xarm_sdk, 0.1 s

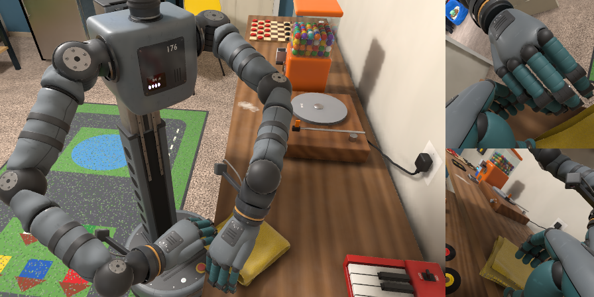R 421 -120 76, -6 49 -87, -10 86 50, 46, tips 15 16 124, 21 77 125, 4 77 125, -12 77 122, -27 80 109. L 515 -99 81, 9 11 -99, -10 99 10, 45, tips 15 -17 124, 21 -77 125, 4 -77 125, -13 -77 121, -28 -80 109. Camera 773 -328 697, -60 48 -65, 62 78 1
right.set_servo_cartesian([421.1, -120.2, 76.0, 150.3, -0.4, -173.3])
right.set_gripper_position(403)
right.move_thumb(15.4, 16.4, 124.1)
right.move_index(20.6, 77.2, 125.3)
right.move_middle(3.9, 76.6, 124.8)
right.move_ring(-12.4, 77.4, 121.6)
right.move_little(-27.2, 79.6, 109.1)
left.set_servo_cartesian([515.4, -98.9, 81.2, 174.1, 5.8, -174.9])
left.set_gripper_position(400)
left.move_thumb(15.0, -16.8, 124.4)
left.move_index(20.7, -76.8, 125.1)
left.move_middle(3.8, -77.1, 125.1)
left.move_ring(-12.9, -76.9, 121.2)
left.move_little(-27.7, -79.6, 109.3)

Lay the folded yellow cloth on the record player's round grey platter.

right.set_servo_cartesian([421.0, -124.1, 76.0, 150.5, -0.3, -173.6])
right.set_gripper_position(404)
right.move_thumb(15.4, 16.3, 124.3)
right.move_index(21.0, 77.9, 124.7)
right.move_middle(3.9, 76.5, 124.8)
right.move_ring(-12.4, 77.6, 121.7)
left.set_servo_cartesian([515.2, -98.1, 83.3, 174.4, 5.7, -174.3])
left.move_thumb(15.1, -16.4, 124.4)
left.move_index(20.7, -76.6, 125.1)
left.move_middle(3.8, -77.0, 125.1)
left.move_ring(-13.5, -77.1, 121.6)
left.move_little(-27.1, -79.3, 109.1)
